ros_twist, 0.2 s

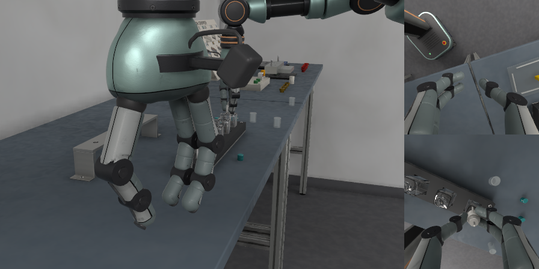R 353 -414 927, 0 0 -100, 21 -98 0, 12, tips 0 -14 145, 12 14 146, -12 16 146. L 421 333 1013, 0 0 -100, 60 80 0, 26, tips 0 22 146, 12 -21 146, -12 -21 147. Base. Camera 374 656 1164, 5 -96 -28, -100 -5 0

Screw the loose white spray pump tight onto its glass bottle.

right_twist: {linear: {x: 0.005, y: -0.001, z: 0.000}, angular: {x: 0.00, y: 0.00, z: -2.16}}
right_gripper: {position: 0.000}
right_thumb: {thumb_x: 0.000, thumb_y: 0.000, thumb_z: 0.000}
right_index: {index_x: 0.000, index_y: 0.000, index_z: 0.000}
right_middle: {middle_x: 0.000, middle_y: 0.000, middle_z: 0.000}
left_twist: {linear: {x: 0.000, y: 0.000, z: 0.000}, angular: {x: 0.00, y: 0.00, z: 0.00}}
left_gripper: {position: 0.026}
left_thumb: {thumb_x: 0.000, thumb_y: 0.000, thumb_z: 0.000}
left_index: {index_x: 0.000, index_y: 0.000, index_z: 0.000}
left_middle: {middle_x: 0.000, middle_y: 0.000, middle_z: 0.000}
cmd_vel: {linear: {x: 0.000, y: 0.000}, angular: {z: 0.00}}
